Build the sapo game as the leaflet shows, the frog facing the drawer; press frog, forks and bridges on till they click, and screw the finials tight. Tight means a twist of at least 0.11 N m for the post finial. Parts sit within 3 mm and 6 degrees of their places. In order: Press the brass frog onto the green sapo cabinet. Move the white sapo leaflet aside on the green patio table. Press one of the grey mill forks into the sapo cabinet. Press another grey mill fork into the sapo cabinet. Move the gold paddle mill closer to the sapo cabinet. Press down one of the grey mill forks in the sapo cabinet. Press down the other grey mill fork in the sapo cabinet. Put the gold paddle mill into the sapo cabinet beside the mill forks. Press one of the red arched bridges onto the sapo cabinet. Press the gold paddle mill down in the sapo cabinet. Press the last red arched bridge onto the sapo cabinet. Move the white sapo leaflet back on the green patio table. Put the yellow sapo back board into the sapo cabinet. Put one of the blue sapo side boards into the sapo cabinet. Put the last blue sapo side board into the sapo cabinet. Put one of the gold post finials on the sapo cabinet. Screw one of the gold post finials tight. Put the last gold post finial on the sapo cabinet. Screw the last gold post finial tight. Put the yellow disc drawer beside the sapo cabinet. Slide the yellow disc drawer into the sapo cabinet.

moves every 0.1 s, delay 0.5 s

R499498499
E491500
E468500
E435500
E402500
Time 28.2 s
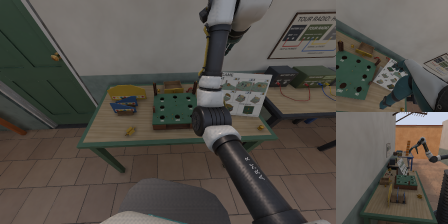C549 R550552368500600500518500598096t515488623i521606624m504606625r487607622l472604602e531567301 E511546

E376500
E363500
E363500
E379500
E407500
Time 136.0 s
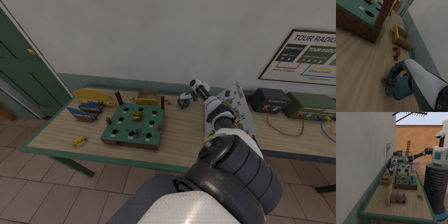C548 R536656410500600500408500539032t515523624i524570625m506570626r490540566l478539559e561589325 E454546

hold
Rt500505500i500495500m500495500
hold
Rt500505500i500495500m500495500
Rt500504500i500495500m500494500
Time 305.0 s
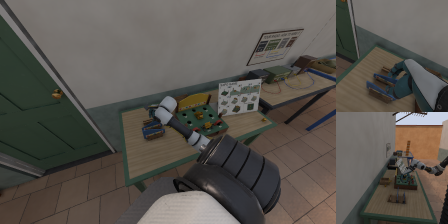C546 R473643370473595489464501593025t515526625i524566625m506567625r491540566l478539559e550621296 E454546

R499499499
hold
hold
hold
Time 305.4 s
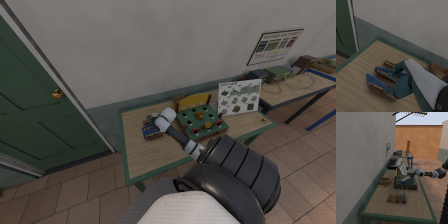C546 R474659370473596489464501593025t515526625i524566625m506567625r491540566l478539559e547624291 E454546

R500499500
R499499501
hold
hold
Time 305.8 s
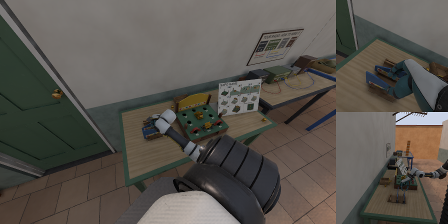C546 R474660370473596489464500593025t515526625i524566625m506567625r491540566l478539559e547624290 E454546

hold
R497511498t500497500i500504500m500503500
R494524496
R492530495
R491526496
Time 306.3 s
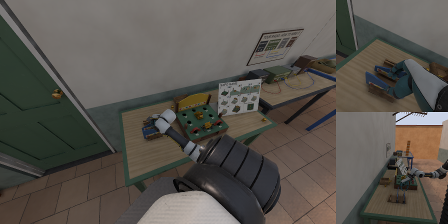C546 R474660370473596489464500593025t515526625i524566625m506567625r491540566l478539559e547624291 E454546

R494516498
hold
hold
hold
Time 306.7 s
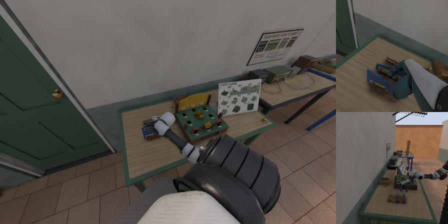C546 R472668369473596489464501593031t514524625i524570625m506570625r491540566l478539559e542626288 E454546

hold
Rt501506500i499496500m500495500
hold
R499499499500500501500t500506500i500496500m500495500
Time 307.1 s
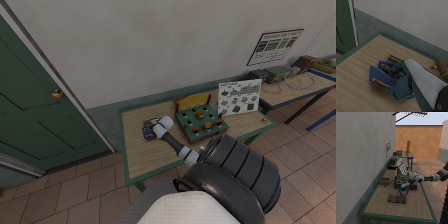C546 R470673369473596489464500593032t514524625i524570625m506570625r491540566l478539559e540627286 E454546

Rt500505500i500496500m500495500
Rt500504500i500496500m500495500
Rt500505500i500496500m500495500
Rt500505500i500495500m500495500
Rt500505500i500496500m500495500
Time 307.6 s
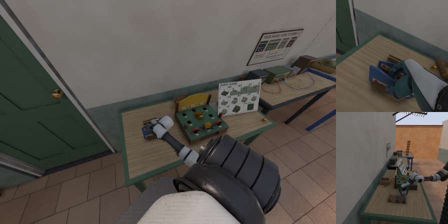C546 R470673369472596489464500593023t515528625i523567625m506565625r491540566l478539559e540627286 E454546

Rt500505500i500495500m500495500
Rt500505500i500495500m500495500
Rt500500499i500495500m500497500
Ri500495500m500500499
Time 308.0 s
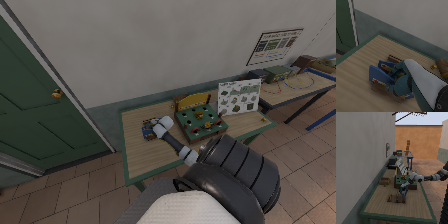C546 R470673369472595489464500593012t515534625i524562625m506560625r491540566l478539559e540627286 E454546

Rt500505499i500499500m500498499
Rt501516496i499497498m500494497r500500499
Rt502525491i498493496m499490495r500500497l501501498
Rt503529488i497488495m499486493
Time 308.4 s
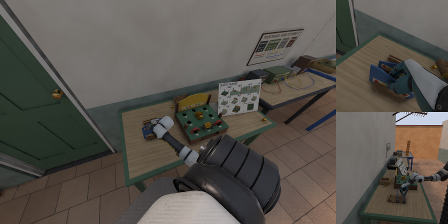C546 R470673369472595489464500593004t515537625i524556626m506555626r491540566l478539559e540627286 E454546

Rt503527488r500500497l501501497
Rr500500497
Ri498488495l500500498
Rr499500497l500500498
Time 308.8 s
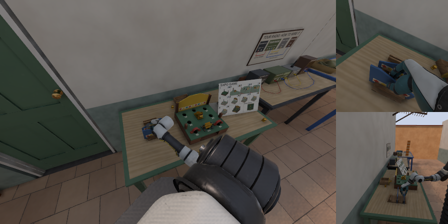C546 R470673369472595489464500593002t515538625i524555625m506555626r491540565l478539559e540627286 E454546

R499498500
Rr500500497l500501498
hold
R499498500i497489495m498486492r500501498l500501498
